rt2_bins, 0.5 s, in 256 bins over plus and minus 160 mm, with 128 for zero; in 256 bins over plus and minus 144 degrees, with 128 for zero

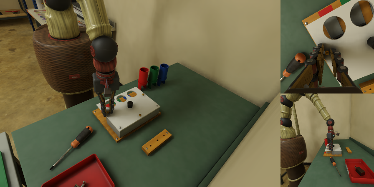R 568 105 85, -1 -1 -100, 14 99 -1, 15. Base. Camera 1033 9 581, -68 36 -64, 40 91 9

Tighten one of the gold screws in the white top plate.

0 128 128 127 128 128 131 241 128 128 128
